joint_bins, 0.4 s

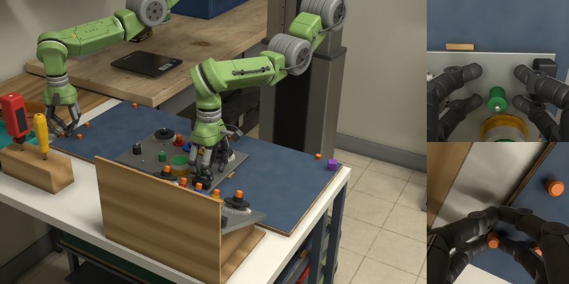R joints 13 56 -7 38 147 104 3, 659 -336 26, 0 0 -100, -66 75 0, 0, tips 18 -5 146, 18 6 146, -18 7 146, -18 -18 146. L joints -5 16 32 54 135 127 -33, 584 150 42, 0 0 -100, 99 11 0, 32, tips 18 24 147, 18 -24 147, -18 -24 146, -18 24 146. Torso joints 789. Base. Camera 1470 883 793, -67 -54 -50, -63 78 -1

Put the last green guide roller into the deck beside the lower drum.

128 118 137 143 118 149 118 0 128 128 128 128 128 128 128 128 128 128 128 128 129 121 148 129 112 152 107 64 128 128 128 128 128 128 128 128 128 128 128 128 128 128 128 128
